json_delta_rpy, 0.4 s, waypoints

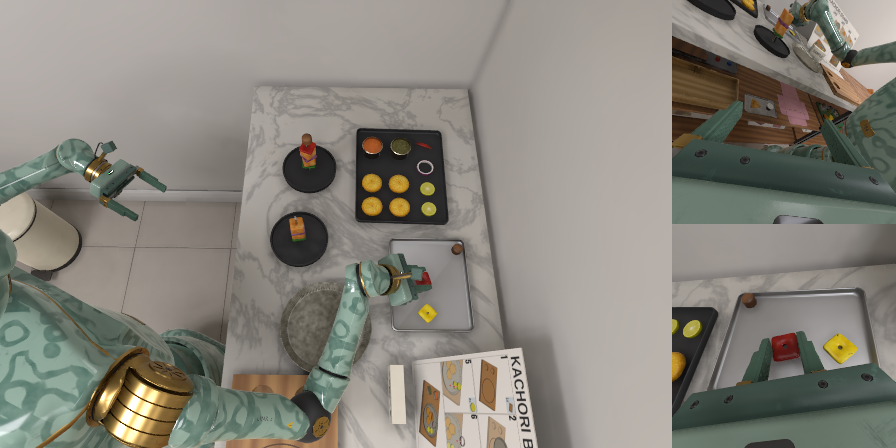R 535 -564 47, 50 -59 -63, -77 -64 0, 35. L 415 149 68, -3 -94 -33, -92 -10 39, 110. Base. Camera 183 -487 1039, 36 16 -92, 43 -90 1

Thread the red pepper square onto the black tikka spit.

{"right": {"position": {"x": -4.4, "y": 34.5, "z": 54.6}, "rotation": {"roll": 0.0, "pitch": 0.0, "yaw": 15.1}, "grip": 0.28}, "left": {"position": {"x": -0.1, "y": -0.1, "z": 0.1}}, "base": {"forward": 0.0, "left": -0.1, "turn_left": 0.0}}
